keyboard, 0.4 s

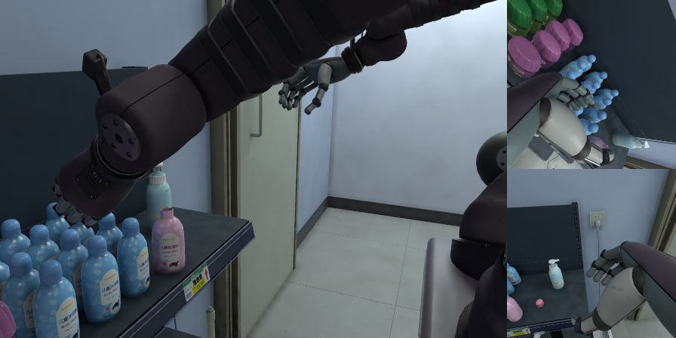R 101 121 994, -54 77 -33, -65 -14 74, 64, tips 15 3 140, 21 82 141, 4 82 141, -12 81 136, -27 84 121. L -201 164 582, -4 25 97, 81 -56 18, 81, tips 15 3 141, 21 -92 141, 4 -95 141, -12 -96 136, -27 -98 121. Camera 1353, 0 27 96, 100 0 0

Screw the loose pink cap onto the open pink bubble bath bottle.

R> a87 f53 s39 i12 q19 l6 x9 index 0 -4 0 middle 0 -6 0 ring 0 -2 0 little 0 -2 0 L> d30 f42 w40 i17 q8 j5 z9 thumb 0 1 1
